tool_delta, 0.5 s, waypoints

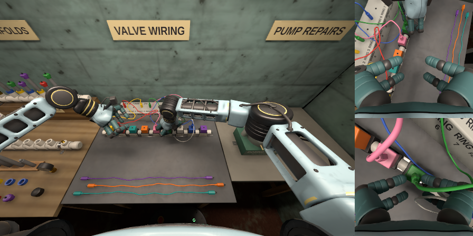R -44 526 378, -8 97 22, 82 -6 57, 23, tips 19 -19 109, 19 20 109, -19 24 109, -19 -19 109. L -212 399 309, 57 81 15, 26 0 -97, 37, tips 19 27 111, 19 -27 111, -19 -26 111, -19 27 111. Base. Head 0 49. Camera 590, 0 75 66, 100 0 0

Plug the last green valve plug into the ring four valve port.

R500502491501500499499t500500500i500500500m500499501r500499501 L500500500t500500500i500499500m500500499r500500500 B500500500
